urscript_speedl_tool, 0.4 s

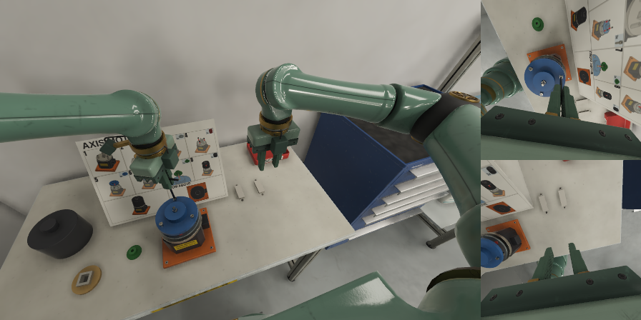R 75 369 342, 0 100 0, 96 0 29, 30. L -189 392 296, 0 100 1, 15 -1 99, 4. Base. Camera 629, 0 72 69, 100 0 0

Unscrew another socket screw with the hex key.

speedl(in_tool([0.000, 0.000, 0.000, 0.00, 0.00, 0.00]), a=5) # right
rq_move(184) # right
speedl(in_tool([-0.002, 0.001, -0.005, 0.00, -0.02, 1.88]), a=5) # left
rq_move(255) # left
set_base([0.000, 0.000, 0.000])
